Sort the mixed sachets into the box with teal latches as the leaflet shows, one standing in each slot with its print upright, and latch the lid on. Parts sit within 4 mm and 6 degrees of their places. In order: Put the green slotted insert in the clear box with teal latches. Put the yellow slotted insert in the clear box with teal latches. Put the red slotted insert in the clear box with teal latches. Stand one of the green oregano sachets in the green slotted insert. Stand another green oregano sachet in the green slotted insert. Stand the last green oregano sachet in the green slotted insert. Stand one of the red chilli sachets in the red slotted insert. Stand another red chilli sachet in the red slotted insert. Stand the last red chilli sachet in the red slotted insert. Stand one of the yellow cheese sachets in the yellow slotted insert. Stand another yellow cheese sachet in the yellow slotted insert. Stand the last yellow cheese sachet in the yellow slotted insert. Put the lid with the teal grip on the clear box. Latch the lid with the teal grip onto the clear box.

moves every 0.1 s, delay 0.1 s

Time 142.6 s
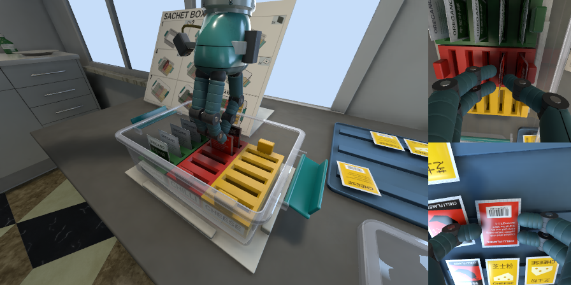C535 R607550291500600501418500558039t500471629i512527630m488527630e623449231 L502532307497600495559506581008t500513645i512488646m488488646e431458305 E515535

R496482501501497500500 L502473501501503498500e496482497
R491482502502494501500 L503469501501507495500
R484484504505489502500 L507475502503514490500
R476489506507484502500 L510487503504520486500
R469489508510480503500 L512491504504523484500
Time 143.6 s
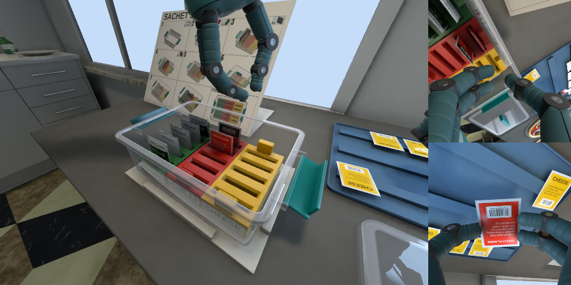C535 R582535298485596524401485501039t500471629i512527630m488527630e624444226 L512515311536593497588467534013t500515646i512486646m488486646e417457303 E515535

R459487510513474504500 L512494505504523483500
R460487510513473504500 L513492505504523483500
R461487510513473504500 L513492505504523483500
R461486511513474504500 L512493505504523483500
R460486511512474504500 L511494505504520485500
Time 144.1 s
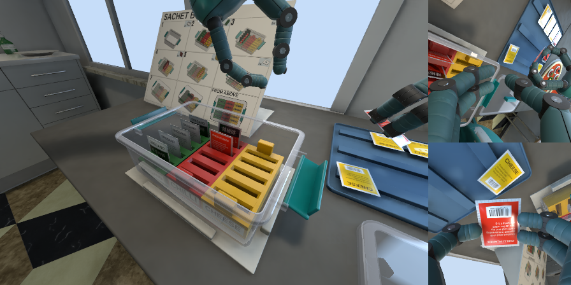C535 R562528303466588533412483455039t500471629i512527630m488527630e623445229 L518511313558580485581441497013t500515646i512486646m488486646e412467302 E515535

R461487512512474504500 L509496504504516488500
R462487512513475504500 L506497503503511491500
R465488511512476504500 L504498502501507494500
R470490509510479503500
R475493507508483503500 L501500500500501499500
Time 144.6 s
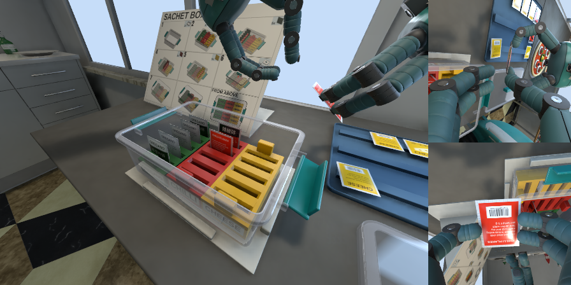C535 R539520309443577530447494415039t500471629i512527630m488527630e620451237 L523508314568568472563427474013t500515646i512486646m488486646e415476302 E515535

R482495505506489502500
R489497503504493501500
R495498501
Re500498501
hold
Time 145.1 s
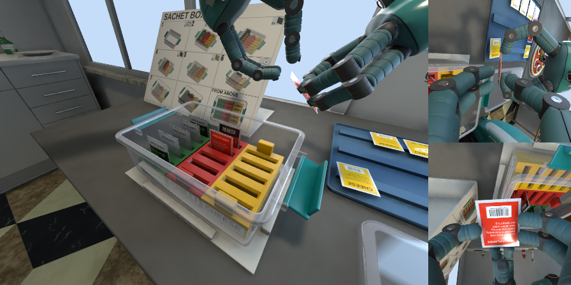C535 R532518311437573526461500408039t500471629i512527630m488527630e617456241 L523508314568568472562427474013t500515646i512486646m488486646e415476302 E515535

hold
L504503498501501501500
L508507496
L509508496
L507506498
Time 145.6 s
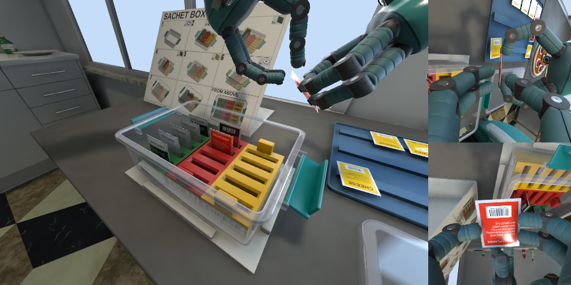C535 R532518311437573527461500408039t500471629i512527630m488527630e617455242 L525510313567569471563427473013t500515646i512486646m488486646e416476302 E515535

L504504499
L502503499t500495500i500504500m500504500
L501502499i500505500
L501501499t500494500m500504500
Lt500494500i500505500m500505500
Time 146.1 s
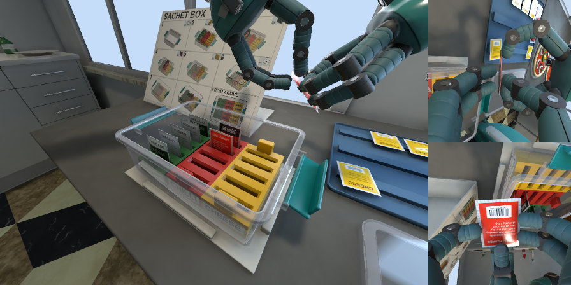C535 R532518311437573527461500408039t500471629i512527630m488527630e617455242 L527511313567569471563427473007t500512646i512488647m488488646e418477303 E515535

Lt500495500i500505500
Lt500500499i500505500m500505500
Lt500497498i500502499m500501499
Lt500493497i500504498m500503498
R500499500t500503499 L500499500t500489495i500505497m500505497
Rt500501500i500499500m500499500 Lt500489496i500506497
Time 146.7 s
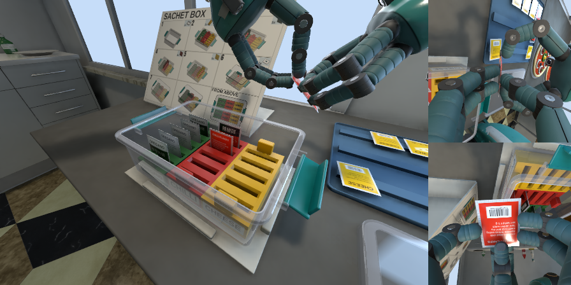C535 R532518311437573527461500408039t500471629i512527630m488527630e617455242 L527511313567569471563427473000t500508646i512492647m488492646e418477303 E515535

Rt500497501i500503501m500503501 L500499501i500507497m500506498
Rt500495502i500506502m500506502
Rt500494502i500506502m500506502
Lm500507497
hold
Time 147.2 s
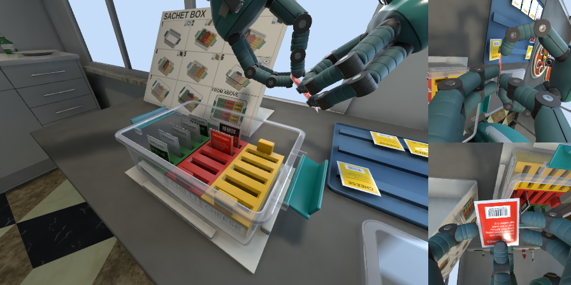C535 R532517311437573527461500408049t500466631i512532632m488532632e617455242 L527511313567569471563427473000t500507646i512492647m488491647e418477303 E515535

R500499500 L500499500
hold
R500499500 L500499500
R501498500 L500499499
R506493498 L498499499499497502500
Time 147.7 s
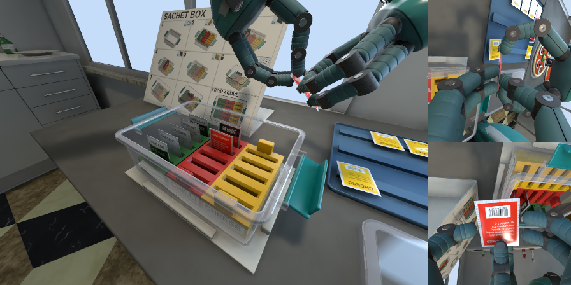C535 R532517311437573527461500408051t500465631i512533632m488533632e617455242 L527511313567569471563427473000t500507646i512492647m488492646e418477303 E515535

R512489495500501500500t500502499 L496499498499494504500
R520493491497506499500t500503499i500498500m500498500 L493500497498490507500
R526500489494511498500t500502498i500498498m500498498 L490500495497486510500
R534507488491517497500t500501499i500498499m500498499 L485499494496481514500
R539512486489522497500t500503499i500497499m500497499 L482499492495477517500e493466499
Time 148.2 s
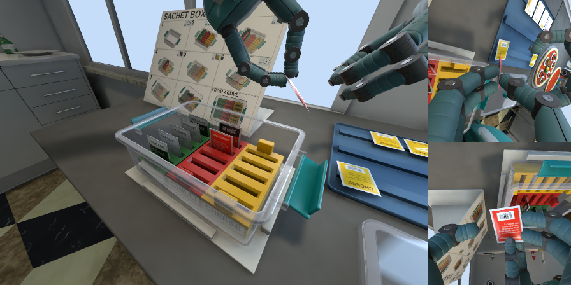C535 R542515307442576529450496413047t500468630i512532631m488532631e621451235 L523511311562576480575435488000t500507646i512492647m488492646e415472303 E515535

R543515484488525496500t500505499i500496500m500496500 L480499491495474519500
R546516484487526495500t500499500i500501500m500501500 L480499491495472520500
R547516485486526495500m500502499e505489480 L480499492494471521500
R547516485486526496500e504490482 L480499492494472521500
R546516485487527495500 L480499492494472520500
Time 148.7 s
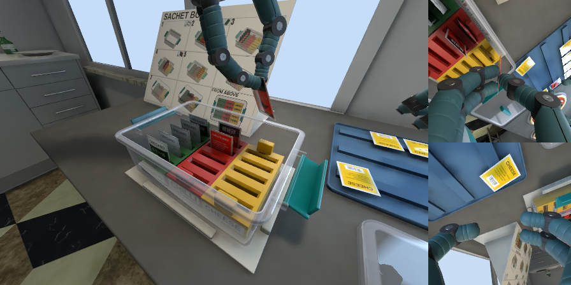C535 R567523299463587533416484448046t500468630i512531631m488531631e625445222 L512511307537593497587466535000t500507646i512492647m488492646e415455302 E515535

R546517485486527495500 L481500492494472520500
R546515486486526495500 L482499493494473519500
R547515485486526495500 L483500494495475518500
R547516485487527495500 L486503495496480515500
R546516485487527495500 L490508495497485511500
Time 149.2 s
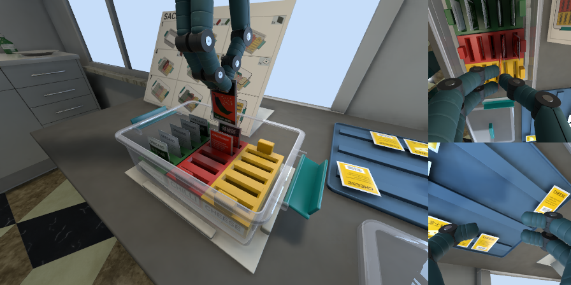C535 R592532291485596522401485498047t500468630i512532631m488532630e627444216 L501511303505600497566499575000t500507646i512492647m488492646e423446302 E515535

R544516485487525496500 L494516497498491507500
R541514487488523496500e499501504 L497522499
R535512489490520496500 L499523501
R527508492492515497500 L499519501500500500500
R519507494494510498500 L500512500
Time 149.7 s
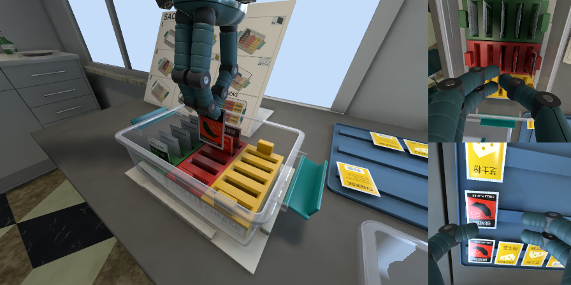C535 R614539284498600505409496542047t500468630i512532631m488532630e627445216 L498520302497600495557506582000t500507646i512492647m488492646e427449303 E515535

R512504496496507498500
R506502498
hold
hold
hold
R500508500500501500500 L500505500500500498500
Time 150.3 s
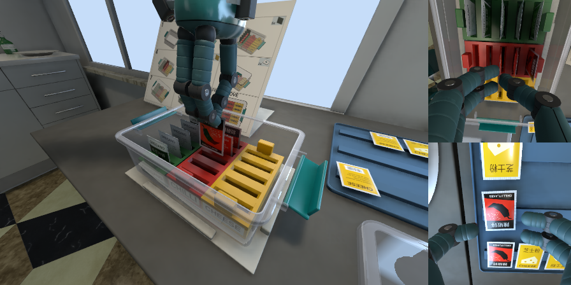C535 R619541282500600500413500549047t500468630i512532631m488532630e627446217 L499522302497600495557506582000t500507646i512492647m488492646e427450304 E515535

R500515500 L501510500501500497500
R500517499500501500500 L500513500
R500514500 L500512500
R500513500 L500512500
R500511500 L500513499
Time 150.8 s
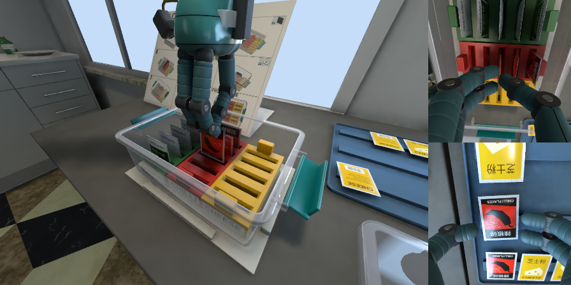C535 R619547282500600500414500551047t500468630i512532631m488532630e627449219 L499527302499600496557504582000t500507646i512492647m488492646e426453304 E515535

R500507500 L499512499
Rt500503500i500497500m500496501 L499510500t500494497i500506497m500506497
Rt500504500i500496500m500496501 L499506500t500498499i500502499m500502499
Rt500507500i500495500m500495501 Lt500501500i500499500m500499500
Rt500501500i500495500m500499501 Lt500502500i500498500m500498500
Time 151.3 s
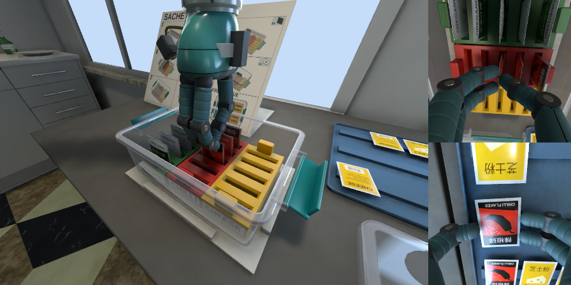C535 R619550282500600500414500551043t500470630i512530631m488529630e627450220 L498533302499600496557504582000t500507646i512492647m488492646e426456304 E515535

Rt500502499i500498499m500499500 L501500500t500503500i500497500m500496500
Rt500503499i500497499m500497499 Lt500504500i500496500m500496500
Lt500504500i500498500m500498500
Ri500497499
R500501499 L500498500t500504500i500498500m500498500
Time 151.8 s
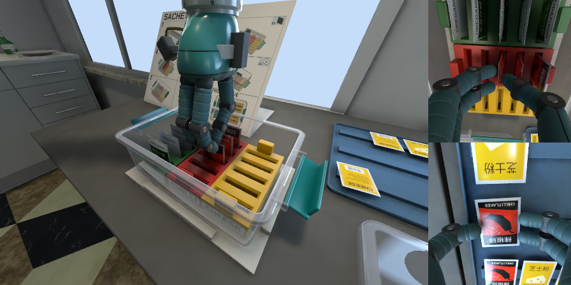C535 R619550282500600500414500551041t500471629i512528631m488529630e627450220 L498533302499600496557504582007t500511646i512488647m488488646e426456304 E515535

R500494499 L500491500
R499486500 L501483500500501499500
R494481502502497501500 L502473501501503497500
R487482504503493502500 L504468502501507495500e493482497
R477485507506487503500e499491496 L509475504503514491500
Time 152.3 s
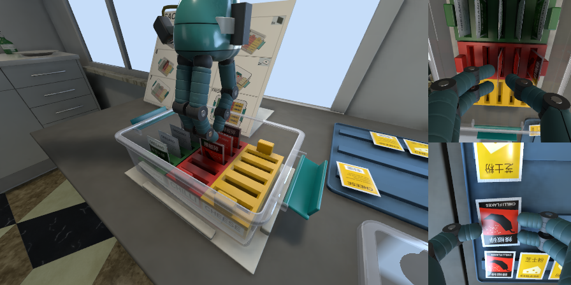C535 R618545282500600501413499549039t500472629i512527630m488528630e627448218 L499526302501600496559502581013t500516646i512486647m488486647e425453304 E515535

R468488511508482503500 L513487507504520487500
R459486514511477504500 L514491508505523484500
R452487515512474506500 L514493508504523483500
R449485516513472506500 L514492508505523483500
R449486517513472506500 L514492508505524483500
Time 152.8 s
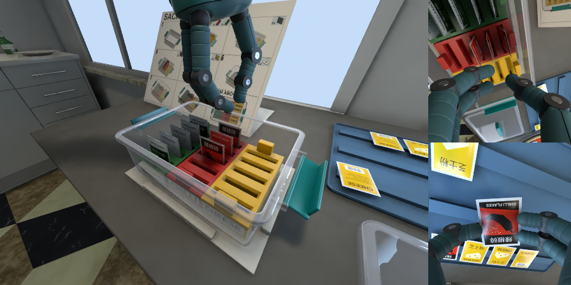C535 R599538288490598515402487515038t500472629i512527630m488527630e627445217 L506517306524597499581480555014t500516646i512486647m488485647e417452302 E515535

R449486517513471506500 L515492508505524483500
R449485517513471507500e496501514 L515493509505524483500
R448484517513471507500t500503499i500498499m500498499 L514493509505524483500
R448484518513472506500 L514493509505524483500
R448484518513472506500 L515491509505523483500
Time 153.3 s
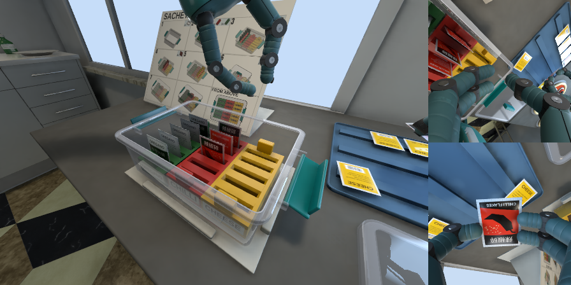C535 R571529298467591527411480459038t500472629i512527630m488527630e625446223 L514512310551586491586451514014t500516646i512486647m488485647e411461302 E515535

R449486518513472506500 L515493508505522484500
R451486518514473506500 L513494507504520486500
R454487516515475506500 L511495506504516488500
R460489514514479504500 L508497504503512491500
R468491511513484503500 L505499503502508495500
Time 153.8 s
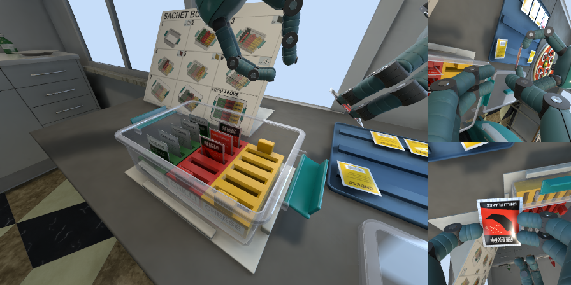C535 R543521307445579526445488417037t500473629i512527630m488527630e621452236 L522508314566571475568430479014t500516646i512486647m488485647e413472302 E515535

R478493508510490502500
R486496505506494502500 L501500500500501499500
R493498502 L500500499
hold
R500500500501500500500
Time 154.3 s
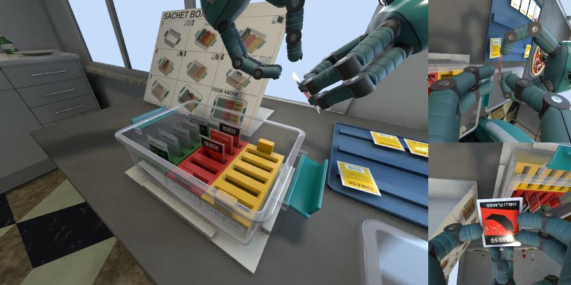C535 R532518311437573526461499408037t500473629i512527630m488527630e618456242 L523508314567568471563427473014t500516646i512486647m488485647e415474302 E515535

hold
hold
L504504498
L508507496
L509508496500501500500
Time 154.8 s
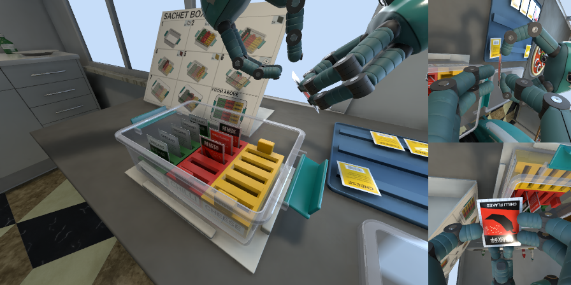C535 R532517311437573527461500408037t500473629i512527630m488527630e618456241 L523508314567568471563427473014t500516646i512486647m488485647e415475302 E515535

L507507497
L504505498
L502503498t500494500i500505500m500504500
L501501499i500506500m500505500
L501501500t500494500i500506500m500505500
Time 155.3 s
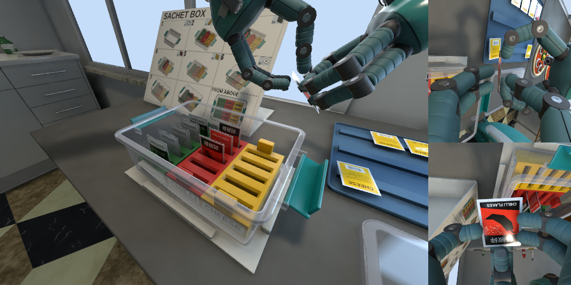C535 R532518311437573527461500408037t500473629i512527630m488527630e618456241 L527511313567568471562427473012t500515646i512487647m488486647e418476303 E515535

Lt500494500i500506500m500505500
Li500505500m500505500
L500499500t500499499i500501499m500505500
R500499500i500498500m500498500 Lt500495498i500504498m500502499
Rt500501500i500500501m500500501 Lt500491496i500507497m500504498
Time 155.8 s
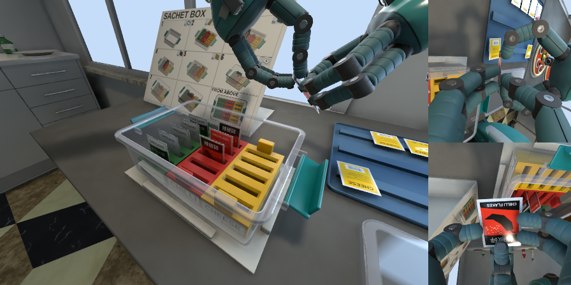C535 R532517311437573527461500408037t500473629i512527630m488527630e618456241 L527511313567568471562427473000t500509647i512492647m488492647e418476303 E515535

R500499500t500496501i500504501m500503501 Lt500488494i500509496m500506496
Rt500493502i500506502m500506502 Lt500489495
Ri500506502 L500499500i500509496m500507497
Ri500505501m500505501
Ri500502500m500502500
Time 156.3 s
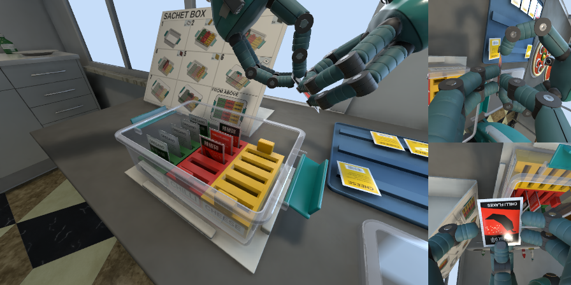C535 R532517311437573527461500408048t500467631i512532632m488532632e618456241 L527511312567568471562427473000t500507646i512493647m488492646e418476303 E515535

hold
R500499500
hold
R501497500 L500499500500500501500
R506493498 L498499499500498502500
R512489496499501500500t500501499 L495499497499495504500
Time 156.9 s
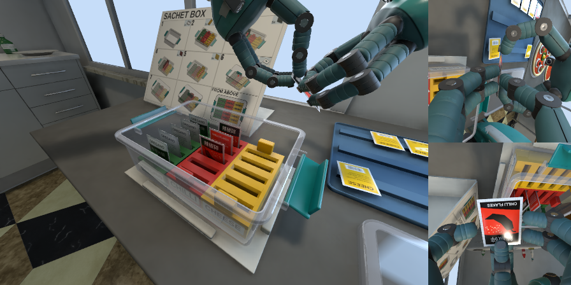C535 R532517311437573527461500408050t500466631i512533632m488533632e618456241 L527511312567568471563427473000t500507646i512493647m488492646e418476303 E515535

R522493494496506499500t500503499i500498500m500498500 L491499495498490507500
R530500494494513498500t500501499i500499500m500499500e508486482 L488499493497485510500
R539507495491519497500t500501500i500498500m500498500e508484479 L483499491497480514500
R545511495489523497500t500503499i500497499m500497499 L479499489496477517500
R550514494487526497500t500505499i500495499m500495499 L478498488495474519500
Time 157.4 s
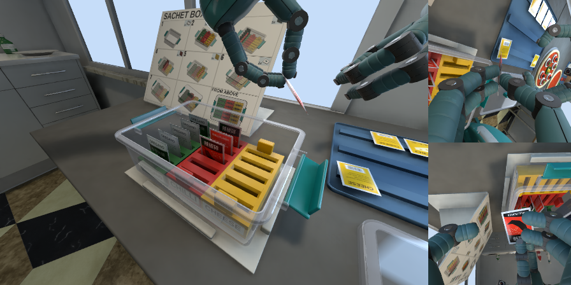C535 R543514308442576530449495414048t500468630i512532632m488532632e622450233 L522511310562576480575435487000t500507646i512493647m488492646e413467302 E515535

R553516494486527496500 L477500488494472520500e501466499
R553516495486527496500t500497500i500501499m500501499 L477499488494471520500e506468499
R553516495486527496500i500503499m500503499 L477499488494471521500e510473499
R553515495487528495500 L478499488494472521500e514476499
R553517495486528495500 L478500488494472520500e516479500
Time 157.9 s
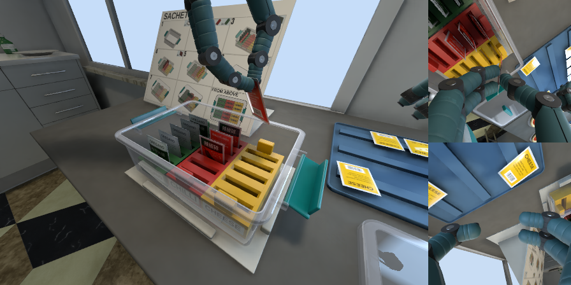C535 R574524305465588533412482455044t500469630i512530631m488530631e625446223 L508511304534594498587469539000t500507646i512493647m488492646e414451301 E515535

R553517495486528496500 L478501490494473519500
R553516496486528496500 L480501491494475518500
R552514497487527495500 L484502492496480515500
R551515496486527495500 L488507494497485512500
R551515496487527496500e495503514 L493516496498491507500
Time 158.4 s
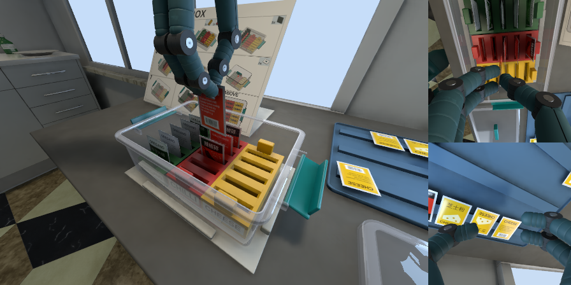C535 R603532303487597521402485509047t500467630i512531631m488531631e625446223 L497511298503600497564501577000t500507646i512493647m488492647e421443301 E515535

R547514497488525496500 L497522499499496503500
R540511497490521497500 L499523500
R532510497492516497500 L500520500
R523507498494511498500 L500511500500500500500
R514505499496507499500
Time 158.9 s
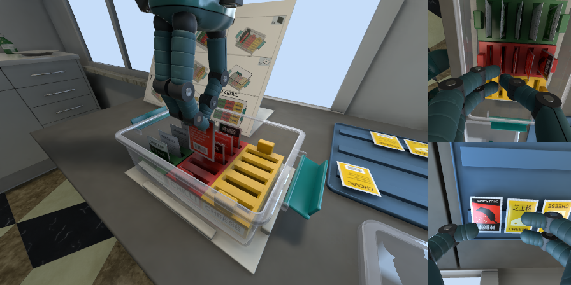C535 R627539301498600504414497551047t500467630i512531631m488531631e623450231 L495521297496600495557506582000t500507646i512493647m488492647e424447303 E515535

R506502499
R501501500500501499500
hold
hold
R500508500 L500505501500499499500
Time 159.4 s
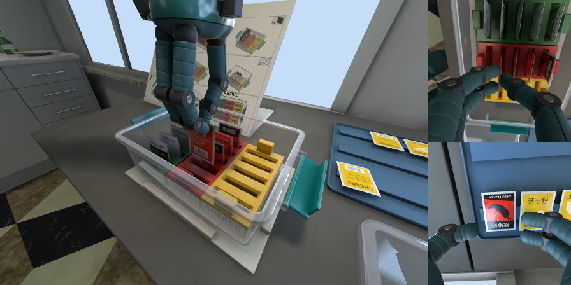C535 R630541300500600500418500557047t500467630i512531631m488531631e622452233 L495522297496600495557506582000t500507646i512493647m488492647e424448303 E515535

R500515500 L499510502501498498500
R500518499 L499512501501498498500
R500515500 L499512501
R500513500 L499513500
R500510500 L499513500
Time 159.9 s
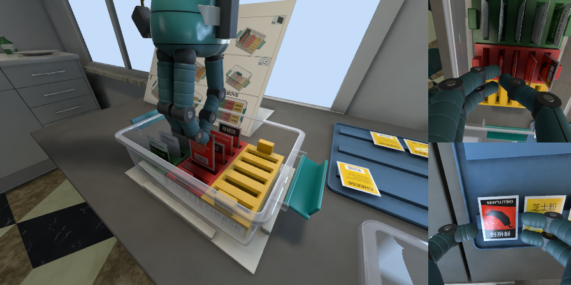C535 R630547300500600500418500557047t500467630i512531631m488531631e622455234 L494527298499600496555504583000t500507646i512493647m488492647e423451303 E515535

R500506500 L500512499
R500503500t500503500i500496500m500496500 L500511499t500493497i500507497m500506497
R500502500t500504500i500495500m500495500 Lt500498499i500502499m500502499
Lt500501500i500499500m500499500
Rt500501500i500500501m500500501 Lt500502500i500498500m500498500
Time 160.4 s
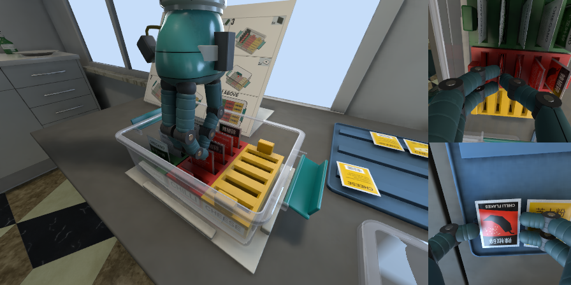C535 R630550300500600500418500557042t500470630i512529630m488529630e622456235 L494533297499600496555504583000t500508646i512493647m488492646e423454304 E515535

Rt500503499i500499500m500499500 Lt500503500i500497500m500497500
Rt500504498i500498499m500498499 Lt500504500i500496500m500496500
Rt500504499 L500500501m500497500
Lm500499500
R500500499 L500499500t500503500i500497500m500498500
